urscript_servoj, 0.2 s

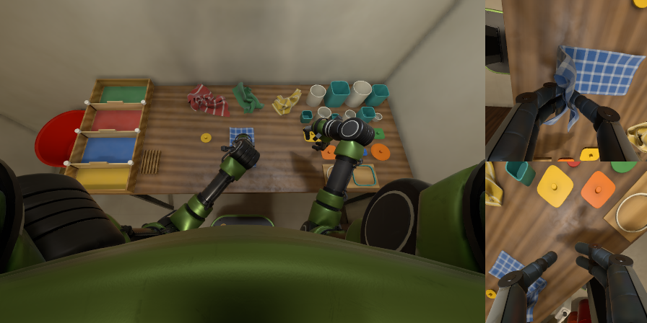R joints 22 -7 122 39 -87 120, 458 -289 183, 14 0 -99, -71 -70 -10, 26, tips 0 -22 146, 12 21 147, -12 21 147. L joints -42 -6 111 -31 -72 -134, 419 -4 122, 8 0 -100, 100 5 8, 0, tips 0 8 146, 12 -5 147, -12 -5 148. Torso joints 726. Base. Head 0 69. Camera 88 -1 905, 36 0 -93, 0 -100 0
servoj([0.3765, -0.1288, 2.1238, 0.6748, -1.5259, 2.0895]) # right
rq_move(203) # right
set_thumb([0.000, -0.022, 0.146]) # right
set_index([0.012, 0.021, 0.147]) # right
set_middle([-0.012, 0.021, 0.147]) # right
servoj([-0.7400, -0.1115, 1.9340, -0.5474, -1.2587, -2.3354]) # left
rq_move(255) # left
set_thumb([0.000, 0.008, 0.146]) # left
set_index([0.012, -0.005, 0.147]) # left
set_middle([-0.012, -0.005, 0.148]) # left
set_torso([0.726])
set_base([0.000, 0.000, 0.0000])
set_head([0.0001, 1.2004])

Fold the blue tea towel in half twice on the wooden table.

servoj([-0.6262, 0.0100, 1.8267, -0.4426, -1.2673, -2.4595]) # left
set_thumb([0.000, -0.001, 0.143]) # left
set_index([0.012, 0.000, 0.145]) # left
set_middle([-0.012, 0.003, 0.144]) # left
set_base([0.000, 0.000, -0.0001])
set_head([0.0002, 1.1989])
